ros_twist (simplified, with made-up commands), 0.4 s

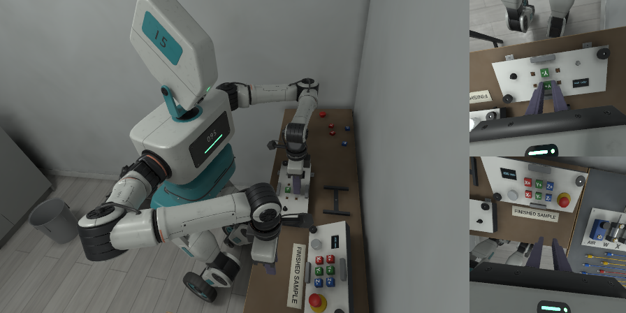R 467 -231 169, 0 0 -100, 32 -95 0, 23. L 386 123 53, 1 -1 -100, -31 95 -2, 19. Base. Camera 664 -516 868, -48 57 -67, 84 53 -16

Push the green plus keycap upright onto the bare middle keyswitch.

right_twist: {linear: {x: 0.000, y: 0.000, z: 0.000}, angular: {x: 0.00, y: 0.00, z: 0.00}}
right_gripper: {position: 0.023}
left_twist: {linear: {x: 0.008, y: -0.005, z: 0.000}, angular: {x: 0.00, y: 0.00, z: 0.00}}
left_gripper: {position: 0.009}
cmd_vel: {linear: {x: 0.000, y: 0.000}, angular: {z: 0.000}}
